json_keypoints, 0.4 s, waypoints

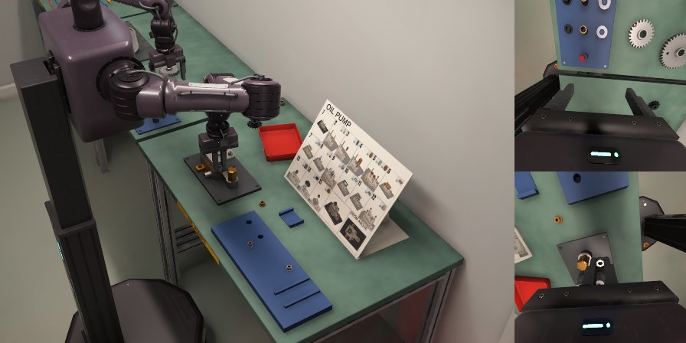R 343 -104 112, 0 0 -100, -99 15 0, 12. L 371 355 171, 0 0 -100, 100 1 0, 98. Base. Camera -247 -1406 1256, 37 68 -63, 87 -49 0
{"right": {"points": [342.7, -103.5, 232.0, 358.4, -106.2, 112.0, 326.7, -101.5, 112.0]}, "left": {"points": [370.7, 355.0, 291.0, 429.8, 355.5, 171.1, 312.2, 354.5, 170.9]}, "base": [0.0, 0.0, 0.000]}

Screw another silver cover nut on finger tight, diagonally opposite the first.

{"right": {"points": [354.4, -7.4, 249.1, 363.8, -2.3, 129.1, 345.6, -11.7, 129.1]}, "left": {"points": [371.1, 354.5, 291.2, 429.8, 354.2, 171.2, 312.3, 354.9, 171.3]}, "base": [0.1, 0.2, 0.001]}
